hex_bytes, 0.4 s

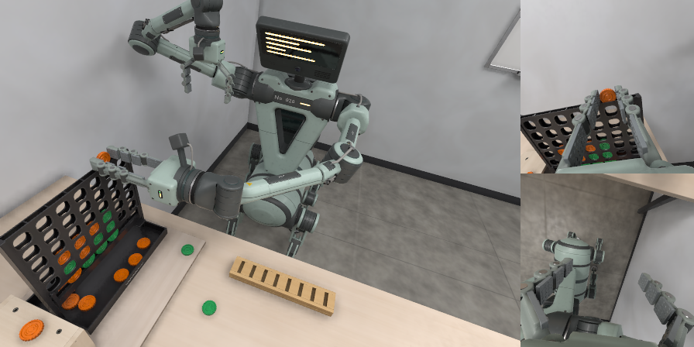R -116 350 763, 0 100 0, -95 0 33, 116. L -249 339 416, -95 -1 30, 30 0 95, 31. Camera 616, 8 63 77, 99 -12 0

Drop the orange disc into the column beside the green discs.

8008008008008008000017F18048028008008009AC
